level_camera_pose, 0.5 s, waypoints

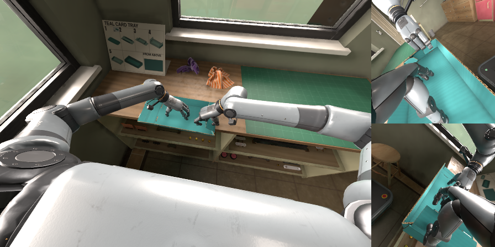R 111 566 324, 11 99 -2, -97 11 20, 30, tips 17 14 108, 27 77 109, 6 44 75, -13 40 67. L -50 604 403, 3 100 -1, -99 3 13, 96, tips 18 11 122, 29 -106 123, 6 -107 124, -18 -107 121. Base. Head 10 60. Camera 1421, 0 86 50, 100 0 0
R528642331511599498403511520030t500500500i500500500m500500500r500500500 L487651351503600499401503513096t500500500i500500500m500500500r500500500 B500500500 E500500

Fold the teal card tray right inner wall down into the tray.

R529634331494600501402494521030t501501499 L486656350500600496401501514086t501496500m500511503 E499500
